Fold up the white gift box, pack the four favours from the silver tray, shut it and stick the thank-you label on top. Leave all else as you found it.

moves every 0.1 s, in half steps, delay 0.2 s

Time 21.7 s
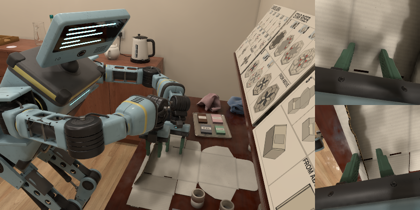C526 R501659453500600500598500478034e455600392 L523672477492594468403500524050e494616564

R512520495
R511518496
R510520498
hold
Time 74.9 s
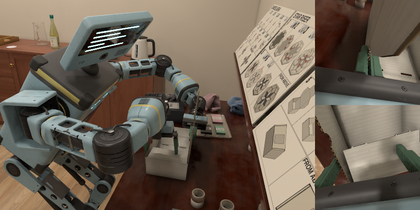C526 R508657456514599497597485479110e475604384 L543661484480538410402497521003e509607587

R504512493501498508500
R505512494502498510500
R505514494501500511500
R504516493501500511500
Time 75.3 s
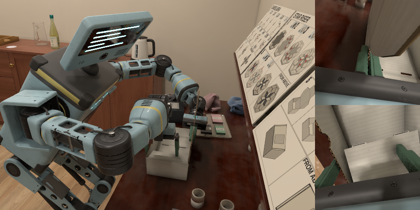C526 R509659455510599498597490480110e475605384 L543661484480538410402498521003e509607587

R502516494500500513500
R499518492498500509500
R498520490496500505500
R498522490495500503500
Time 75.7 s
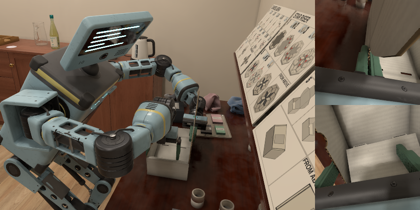C526 R510661454502600498598498480110e476607384 L543661484480537409402498520003e509607587

R498520490495500503500
R497516487495502503500
R497512485496502502500
R497512485496500502500
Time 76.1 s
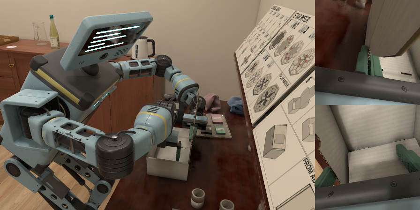C526 R509665452500600495598499481110e476609385 L543661484480537409402498521003e509607587

R496512483496500502500
R496510486496502502500
R496510486
R497510485497502500500
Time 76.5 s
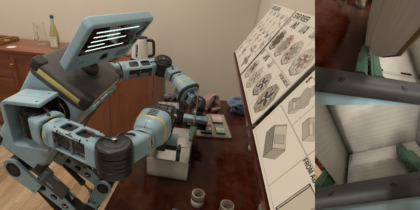C526 R508667449499600492598500481110e475610384 L543661484480537409402498521003e509607587

R498508483496502502500
R498508483 L501504506
R498510483
R498508483
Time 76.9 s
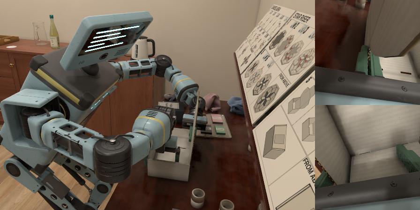C526 R508668447499600491598499482110e475610383 L542661483480537409402498520003e509607587

R499506486
hold
hold
hold
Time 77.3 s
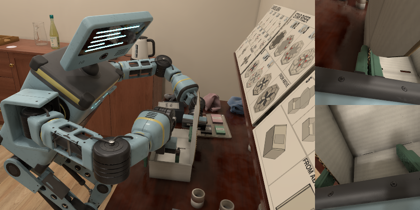C526 R508669446500600492599499483110e474610382 L542661483481537409402497520003e509607587

R497504487
R497502487
R499500489
R501498490e499490502
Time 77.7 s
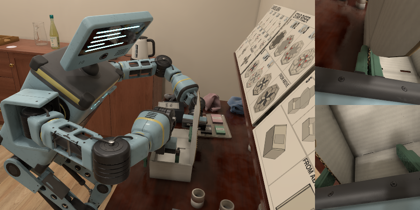C526 R508669446500600492599499483110e474610382 L542661483481537409402497520003e509607587

hold
R501500490
R498500490496506502500
hold
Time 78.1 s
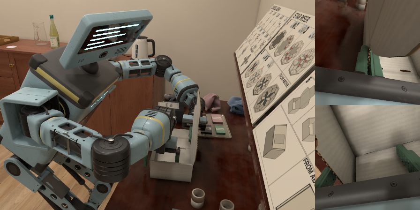C526 R508668446499600492599499483110e474609382 L542661483481536409402497520003e509607587

hold
hold
R501502493 L502504510500500500500
R499502494 L502504510500498500500
R501502496497504500500 L502502510500496500500
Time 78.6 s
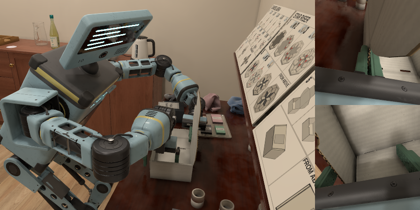C526 R508668446499600491599499483110e474609382 L542661483481537409402497520003e509607587

R501502496 L501502508500494500500
R500500497499502502500 L501502508500492500500
R498500499 L501502506500492500500
R499500502499502502500
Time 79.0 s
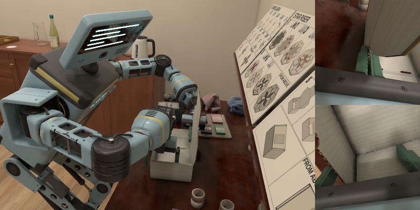C526 R508667446500600491599499483110e474609382 L542661483485536408401497515003e508607588

R500500503 L500500500
R500500503499500502500 L500500500500500500500
R500500503499498502500 L500500497
R497500500500492500500
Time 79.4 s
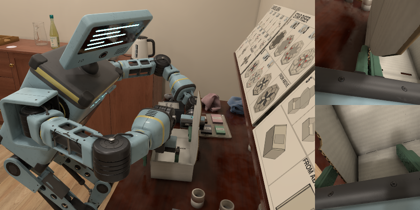C526 R507667446499600490599500483110e474609382 L542661483489536408401497511003e507607590

R495500496500486500500
R495500493500482500500
R495498493500482500500
R494498495500480500500
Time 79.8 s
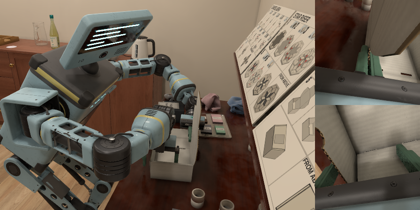C526 R507667446499599490599500489110e474609382 L542661483489537408401497511003e507607590

R497498495500480500500
R498500493500478500500
R496500492500478500500
R496500492500476500500
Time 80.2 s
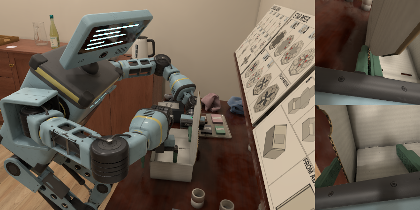C526 R506667445501599490600500504110e473609381 L542661483489537408401497511003e507607590

R498500490500474500500
R499502489500474500500
R499502489500472500500e492494491
R499500489499470502500
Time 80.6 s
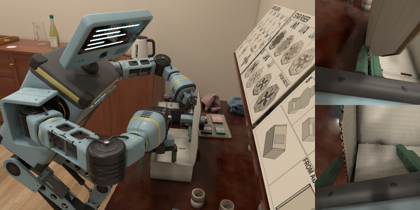C526 R505667443503599490598499522110e471609378 L542661483489537408401497511003e507607590

R499500489499470502500
R499500489500470500500
R499500489500468500500
R500500487500468500500
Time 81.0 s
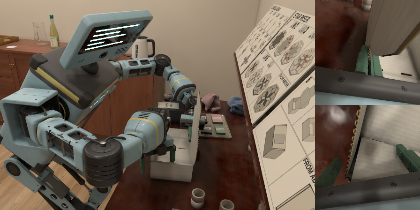C526 R505667441504599491591500541110e470608376 L542661483489537408401497511003e507607590

R502500488500468500500
R505498488500468500500
R506498490500468500500
R506500490500468500500
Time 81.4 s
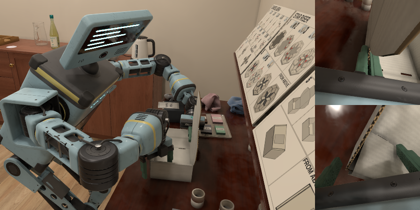C526 R505667438507599492577500563110e467608373 L542661483489537408401497511003e507607590

R508500491500468500500
R511500491500470500500e495494496
R512502492500472500500
R511502493498474499500
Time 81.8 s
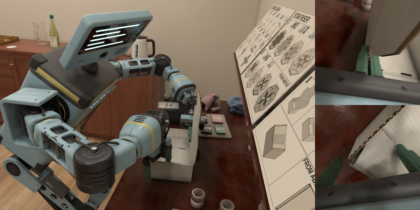C526 R506666436509599495560499580110e465608371 L542661483489537408401497511003e507607590

R509502492498474499500
R509500492500476500500
R511500493500478500500
R511500496499478502500
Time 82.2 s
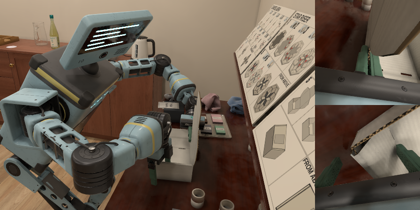C526 R509667434510599496544499590110e464608370 L542661483489537408401497511003e507607590

R510502498499478502500
R508502496500480500500
R508500496500482500500
R508500496500482500500
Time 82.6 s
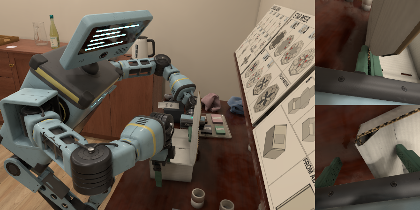C526 R511667433510599498526500597110e464608370 L542661483489537408401497511003e507607590

R507500498500484500500
R505500497500490500500
hold
hold
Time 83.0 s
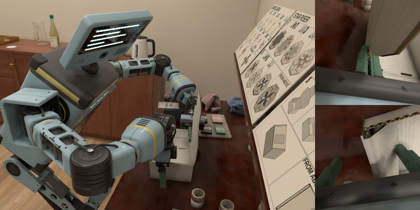C526 R513667433510599499513499599110e464609370 L542661483489537408401497511003e507607590

hold
R501500508498500499460
R503500518498498499460
R503502521500498500460e514494514
